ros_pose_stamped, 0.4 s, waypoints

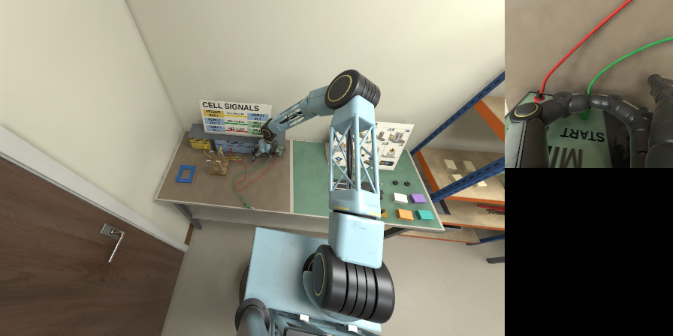R 741 248 39, 8 2 -100, -22 98 0, 0, tips 0 -11 155, 30 97 175, 0 10 160, -30 98 175. Camera 6 215 1008, 54 9 -84, 17 -98 0
pose: {position: {x: 0.7405, y: 0.2478, z: 0.0391}, orientation: {x: -0.109, y: 0.993, z: 0.005, w: 0.043}}
gripper: {position: 0.0000}
thumb: {thumb_x: 0.0000, thumb_y: -0.0111, thumb_z: 0.1548}
index: {index_x: 0.0303, index_y: 0.0969, index_z: 0.1754}
middle: {middle_x: 0.0000, middle_y: 0.0099, middle_z: 0.1597}
ring: {ring_x: -0.0303, ring_y: 0.0980, ring_z: 0.1753}

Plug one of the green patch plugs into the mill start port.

pose: {position: {x: 0.7470, y: 0.2499, z: 0.0390}, orientation: {x: -0.109, y: 0.993, z: 0.005, w: 0.042}}
thumb: {thumb_x: 0.0000, thumb_y: -0.0086, thumb_z: 0.1528}
index: {index_x: 0.0303, index_y: 0.1087, index_z: 0.1687}
middle: {middle_x: 0.0000, middle_y: -0.0016, middle_z: 0.1507}
ring: {ring_x: -0.0303, ring_y: 0.1097, ring_z: 0.1677}
